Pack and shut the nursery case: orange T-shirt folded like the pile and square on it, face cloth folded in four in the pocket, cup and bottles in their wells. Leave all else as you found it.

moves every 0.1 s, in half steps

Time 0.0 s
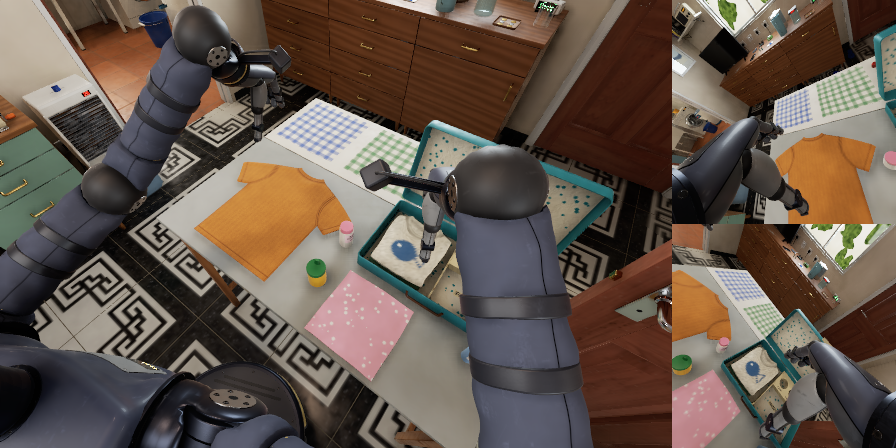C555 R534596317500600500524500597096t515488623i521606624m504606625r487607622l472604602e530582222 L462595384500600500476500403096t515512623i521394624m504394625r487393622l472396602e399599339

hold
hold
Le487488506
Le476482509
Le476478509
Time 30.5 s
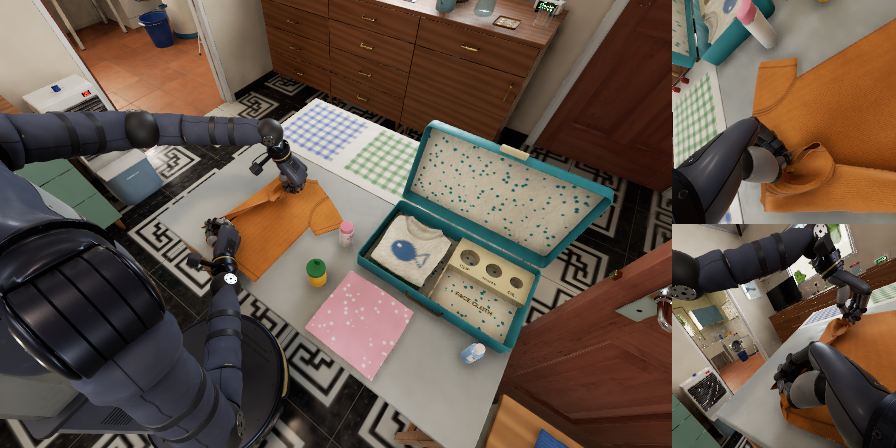C555 R404679372424534556550475583000t514548621i524556625m504559625r488552622l472555609e446654250 L457682413466591525414459531000t520449620i515439626m504450622r488448622l472446609e377616402

L497500501500500500500
hold
hold
hold
hold
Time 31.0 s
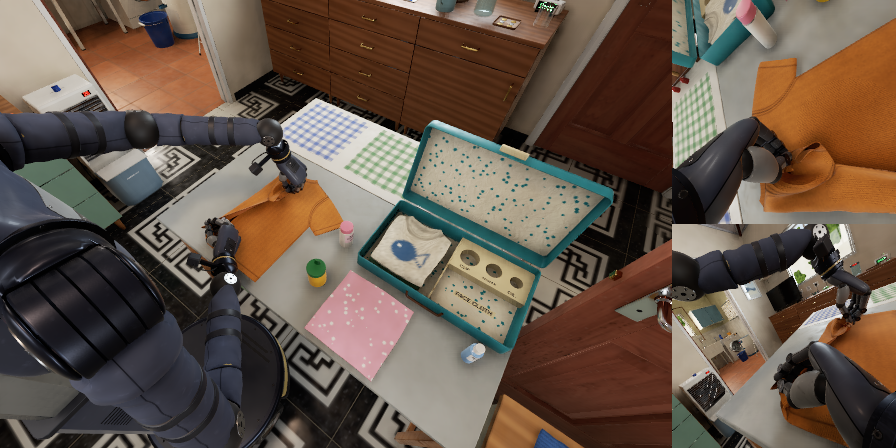C555 R404679372424534556550476583000t514548621i524556625m504559625r488552622l472555609e446654250 L457682413466591525414459531000t520449620i515439626m504450622r488448622l472446609e376616402

R504500498 L497500505501500503500
R507500495 L492500509502500504500
R508500493 L492498509504500505500
R508500493 L494498510504500505500
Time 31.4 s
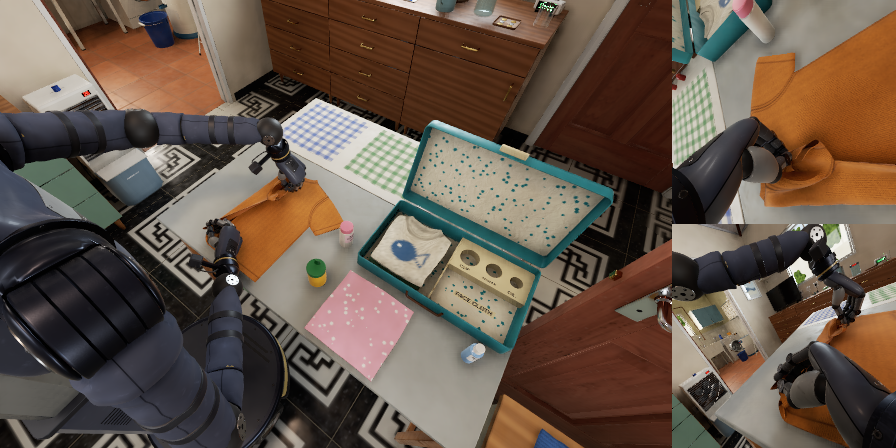C555 R405679371424534556550476583000t514548621i524556625m504559625r488552622l472555609e447653249 L455682415463589527415456530000t520449620i515439626m504450622r488448622l472446609e376615402

R508500493 L493500512504500505500
R508500493 L493502512504500505500
R507500495 L493502512504500505500
R507500495 L493500512502500504500
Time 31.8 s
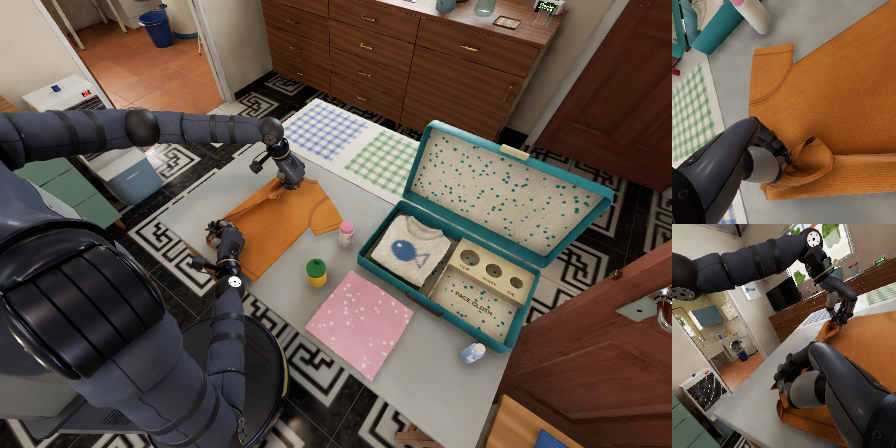C555 R407679370424534556550475583000t514548621i524556625m504559625r488552622l472555609e448653248 L454682418460587529417452529000t520449620i515439626m504450622r488448622l472446609e377615402

L495500509501500503500
R501500498
hold
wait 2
R500498500t505524486i496482492m501490496r500501500 L502500497t500479487i504524491m501502499r500499500l500499500
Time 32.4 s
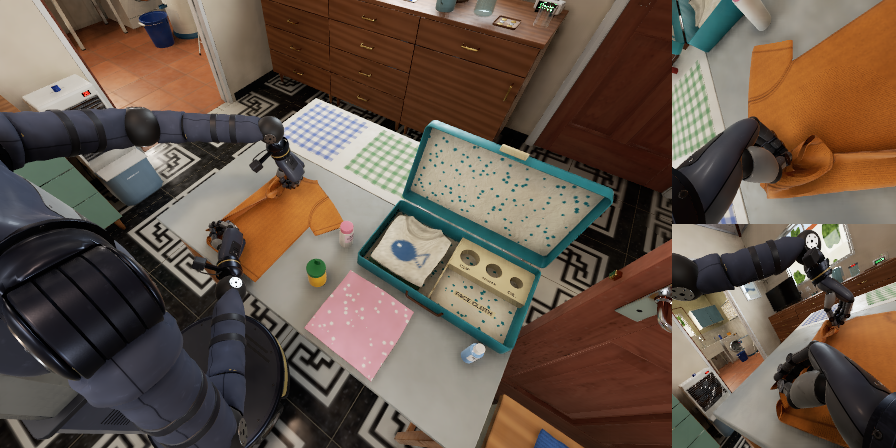C555 R407679370424534556550476583000t514548621i524556625m504559625r488552622l472555609e448652247 L453682419460587529417452529000t520449620i515439626m504450622r488448622l472446609e377614402

R503498499t503510495i497491496m501495498r499504500l500503500 L503500495t498493496i504517494m500497501r499496500l500496500
R504498498t501490502i497502500m500502500r500508500l499509500 L504500493t496513503i504504498m500490503r500492500l500492500
R505500496t500485503i496504500l500506500 L507498492t495517505i505502500r500492500l501494500
R505500496t502476503i497512500m500509500r500512500l499511500 L509498492t493526504i503493500m500484503r500488500l499489500
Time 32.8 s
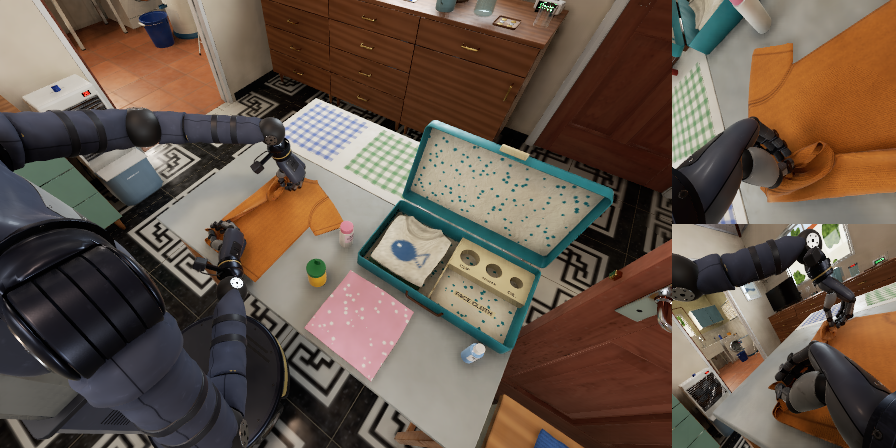C555 R408679369424534556550476583007t515538623i522559625m504561625r488560622l472562609e449652247 L455682417460587529417452529006t516462623i520441625m504441624r488440621l473439609e378614402

R506500494t501487503i498507501m500503501r500504500l501504500 L509498492t496515502i502495500m500494501r500495500l500495500
R508498493499500497500t500491501i499508501m500506501r500507500l501507500 L510498490496500495500t499510500i501492500m500493500r500493500l500492500
R509496492496500495500m500503500r500504500l501505500 L511498488493500489500t501501500i500497500m500498500r500497500l501496500
R514492492494500494500m500504500 L515498486491500488500t501502500i500496500m500497500r500496500l500495500
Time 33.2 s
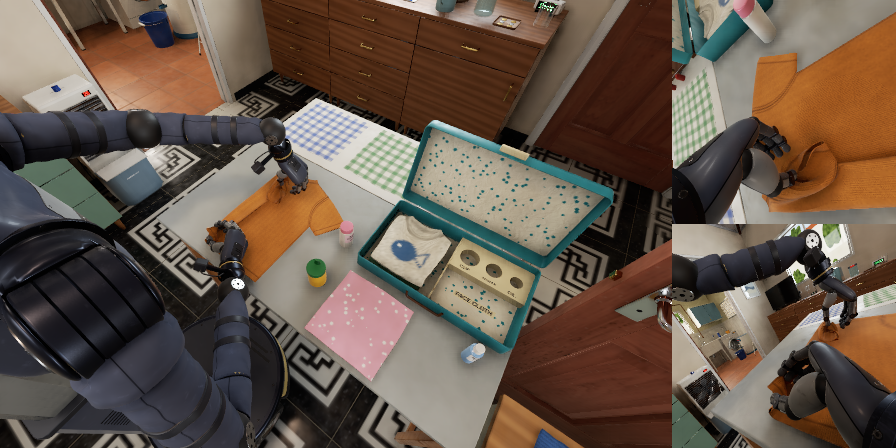C555 R410678367425537555549476584027t515525625i521568626m504568625r488568622l473570609e452651246 L457682415464590526415457530027t515474624i521433625m504432625r488432621l473430610e378615401

R518492489495500493500r500502500 L520496486491500488500i500497500m500497500r500497500
R519492488497500494500t500498500i500501500m500502500r500502500l500501500 L522496483491500488500t500502500i500498500m500498500l500498500
R517490487495498493500i500502500r500502500l500502500 L519496483491500488500t500502500i500498500m500498500r500498500l500498500e495502501
R518484489493498484500e594470522 L516494484492496486500
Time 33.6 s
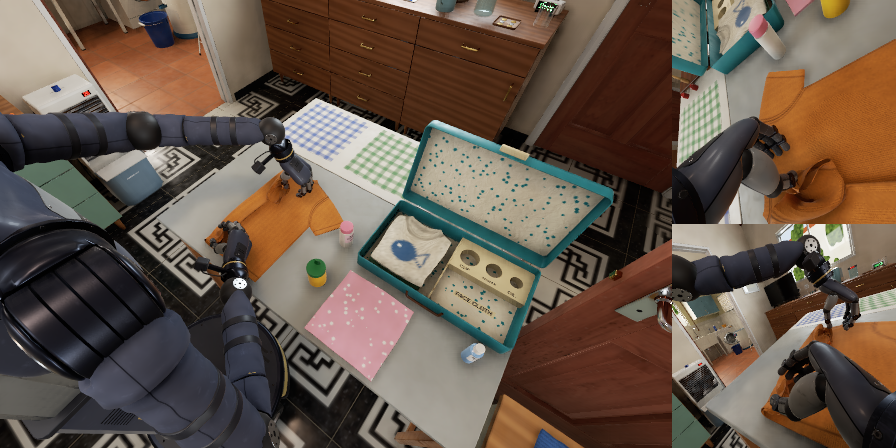C555 R414677365427544553547476585031t515524624i521570626m504570626r488571622l473573609e463648246 L462681411472594520411467533032t515476624i521430625m504430625r488429622l472427610e378616401

R519482490491496476500t500498500i500502500m500502500r500502500l500502500 L514488487492494486500t500502500m500499500r500499500
R522478490488496472500r500501500 L516482484492494486500i500499500m500499500r500499500l500499500
R522474490487496471500t500498500r500501500l500501500 L514474483492492486500i500499500m500499500r500499500l500499500
R523466488485496470500 L513468482492492486500m500499500r500499500
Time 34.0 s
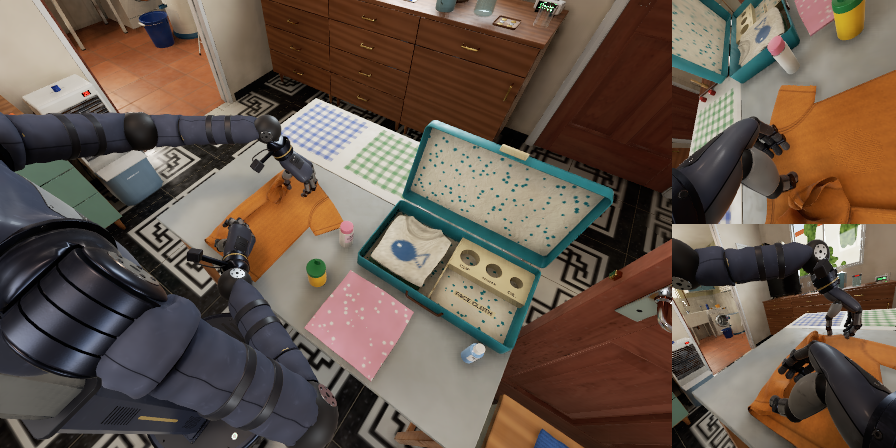C555 R419673363436560548541475587034t515522624i521571626m504572626r488572622l473574609e486637255 L465678408480597514407477530034t515478624i521429625m504429625r488428622l472426610e375617402

R522464490486494473500 L510468483494492487500
R513478494491496483500 L506478490
R504494498
hold
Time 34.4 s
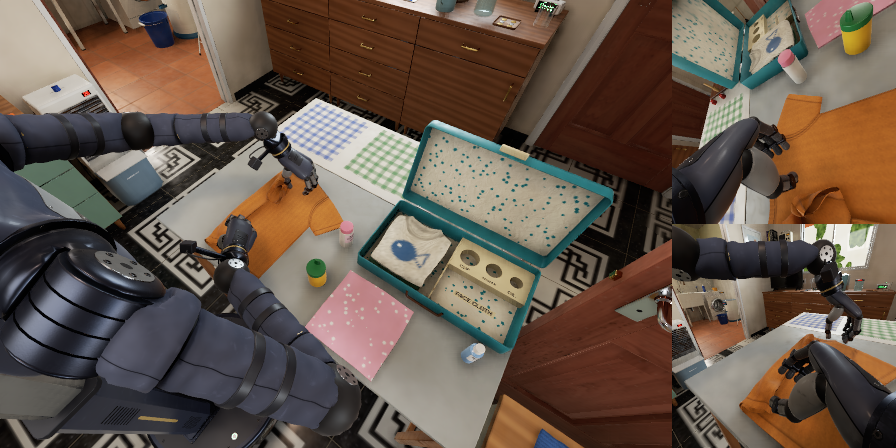C555 R422669361443571542536476590035t515522624i521571626m504572626r488572622l473574609e495631260 L467673405486598511405483527035t515478624i521428625m504428625r488428622l472426610e373618403

L501500498498500499500
hold
hold
R515488495494498490500 L472498525502508508500
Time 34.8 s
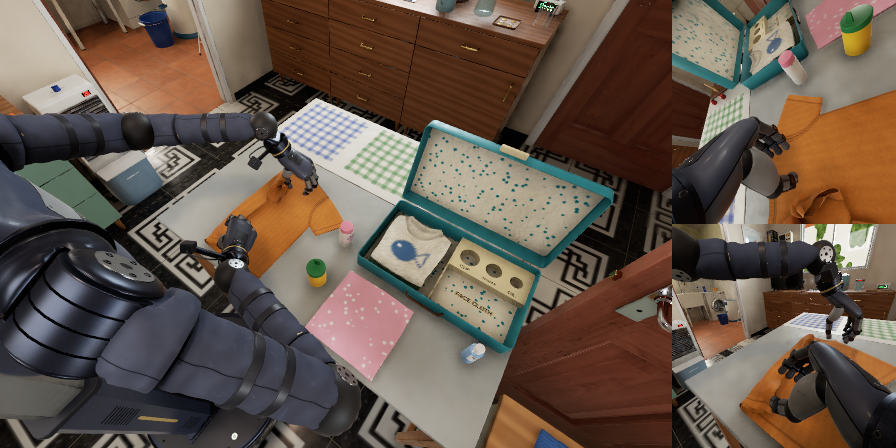C555 R422669361443571542536476590035t515522624i521571626m504572626r488572622l473574609e495631260 L467673405486598510405483528035t515478624i521428625m504428625r488428622l472426610e373618402

R529476489489496480500e543454525 L445496551505514515500
R536472491485494475500 L438498563506516517500
R535476492485494475500 L444502560506516517500
R535478492486494473500 L452504551506518517500
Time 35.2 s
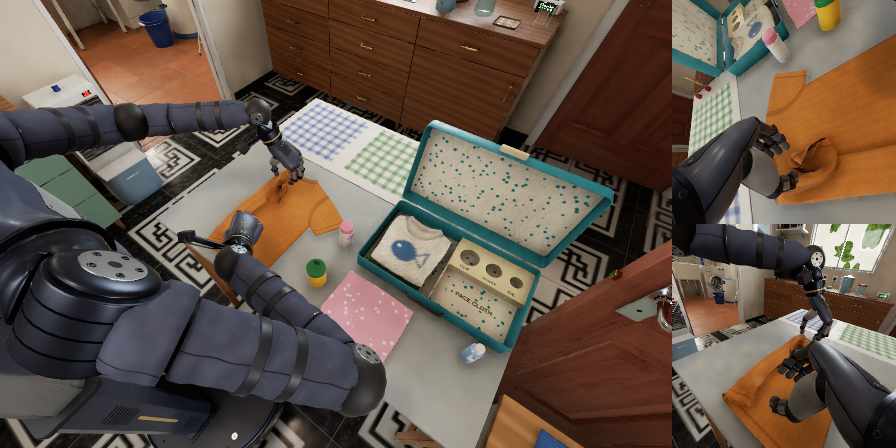C555 R430664358456584531528480594035t515522624i521571626m504572626r488572622l473574609e504621266 L453673419475595517412470538035t515478624i521428625m504428625r488428622l472426609e369614406

R536480491486494473500 L458502540506518517500
R537482492485496475500 L467500529506516517500
R536484493485496475500 L474500522506514517500
R538484494486494476500 L482506515503510511500
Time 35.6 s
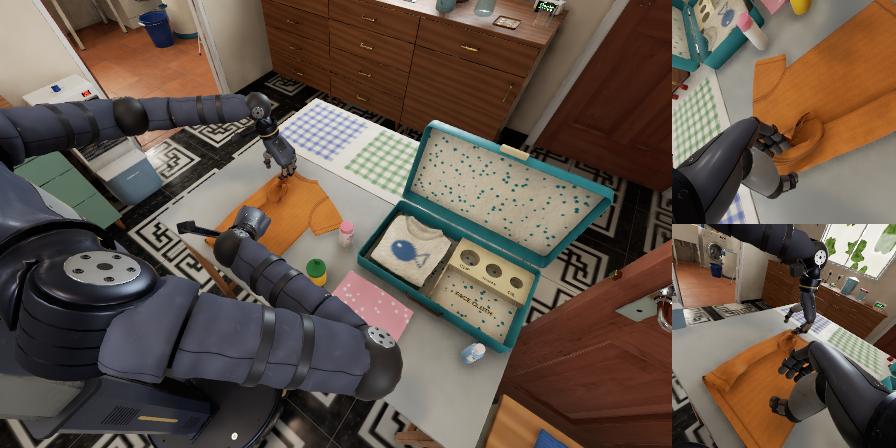C555 R438661356471593522522485596035t515522624i521571626m504572626r488572622l473574609e509613270 L447673424467591524421459545035t515478624i521428625m504428625r488428622l472426609e370611408

R540484495487492479500 L488516509
R541486496488492481500 L490530506
R541486496488492481500e517456510 L493536505
R539488497486492480500 L495530504
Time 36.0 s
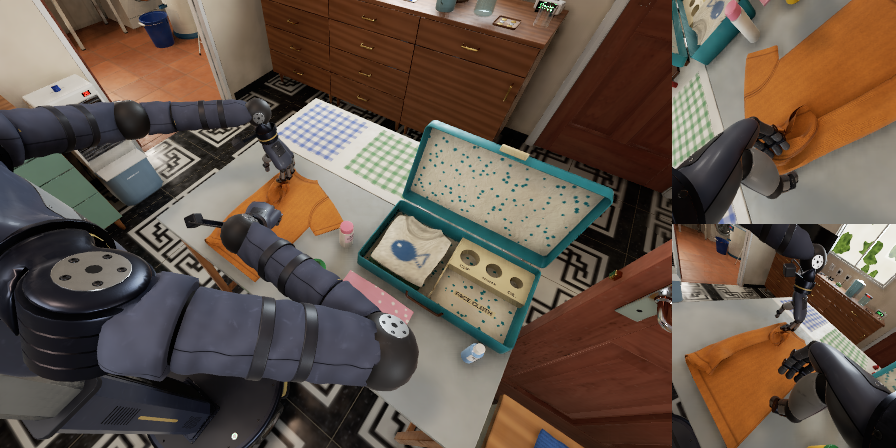C555 R448657355486599510514492599035t515522624i521571626m504572626r488572622l473574609e512605272 L445680426466591524422458547035t515478624i521428625m504428625r488428622l472426609e370613407

R538490499488492481500 L497524501
R538492501492492486500 L503514495
R536492505494492490500 L510506487
R535490507495492493500 L517502478
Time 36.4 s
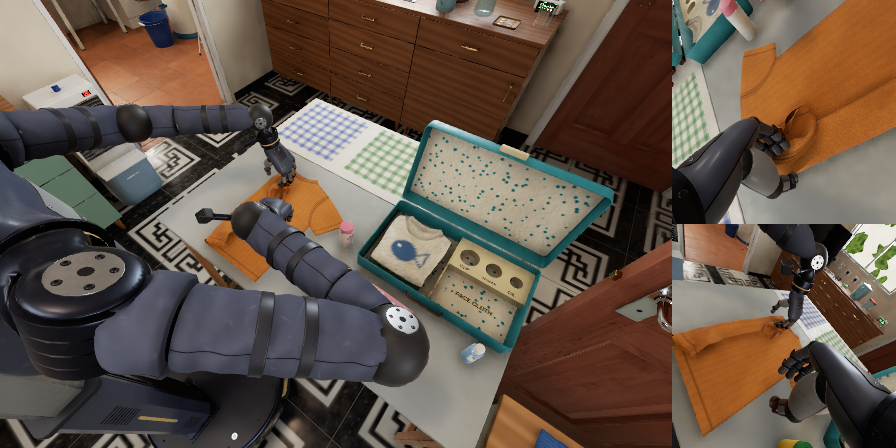C555 R457656355495600503507497600035t515522624i521571626m504572626r488572622l473574609e514598272 L446682425466591524422458547035t515478624i521428625m504428625r488428622l472426609e371614406

R534490506497492494500 L523502472
R533492507497494494500 L526500471e518496492
R528492507497494494500 L523500472
R525494505498492496500 L523498472
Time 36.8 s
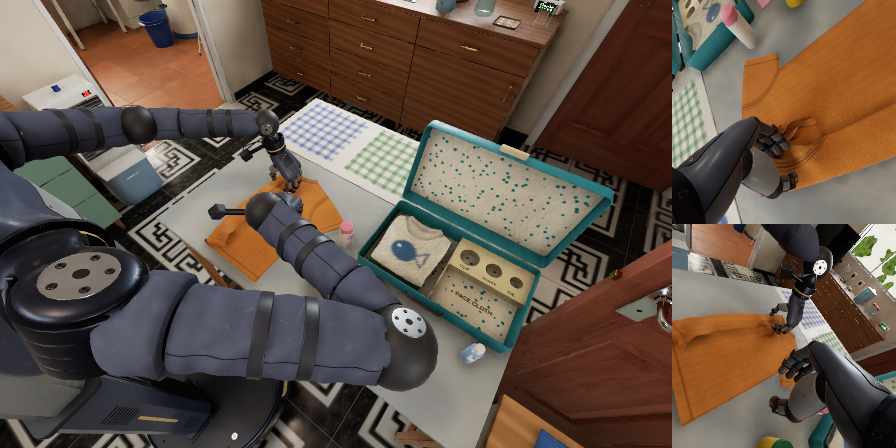C555 R464654356500600501502499600035t515522624i521571626m504572626r488572622l473574609e515594271 L451682418466591524422458547035t515478624i521428625m504428625r488428622l472426609e375614404

R524496502498494499500 L524500475
R521496503498494499500 L525500477
R522496506500494500500 L526500476
R521496508500494500500 L525500477
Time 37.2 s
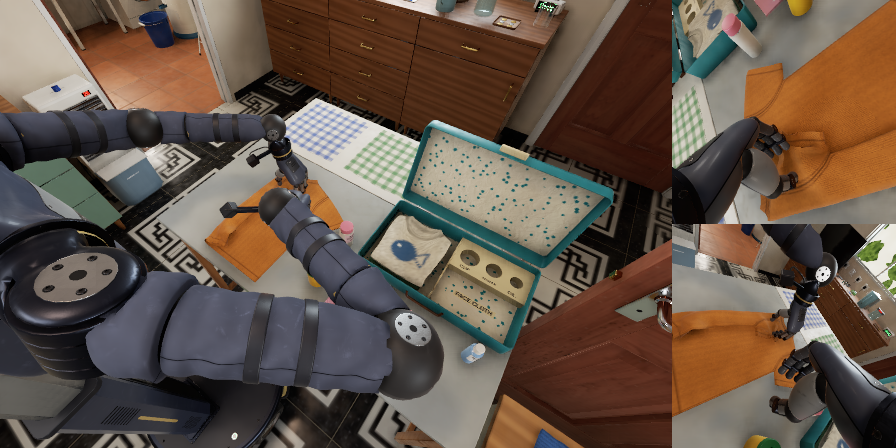C555 R468653357500600500497500600035t515522624i521571626m504572626r488572622l473574609e516591269 L456683413466591524422458547035t515478624i521428625m504428625r488428622l472426609e379614401

R521498508500496500500 L521502480
R519498507502496501500 L515500481
R518496506502494501500 L512498484499498497500
R519496504500492500500 L508490486495490488500
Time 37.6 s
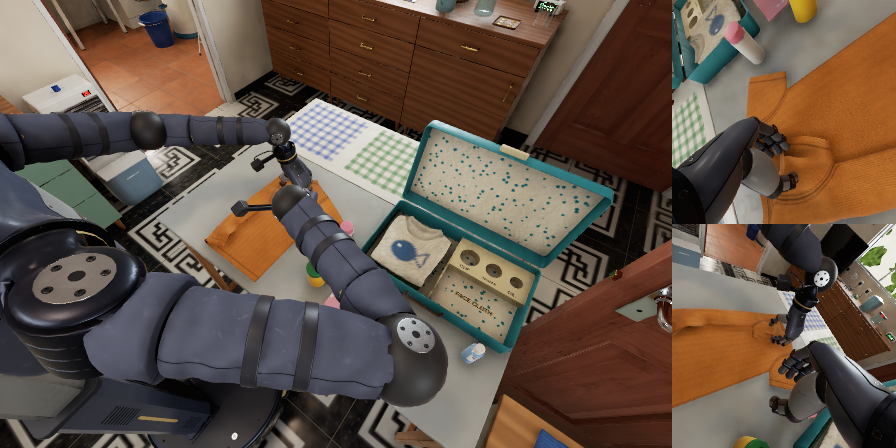C555 R473652359500600501493499600035t515522624i521571626m504572626r488572622l473574609e516590267 L460682409467591523421460546035t515478624i521428625m504428625r488428622l472426609e382615399

R520498505498492499500 L503482488490482478500
R519498507500492500500 L496466491488478472500
R518496506500492500500 L493454489487478471500
R516496505500494500500 L494442487487478471500e430506524
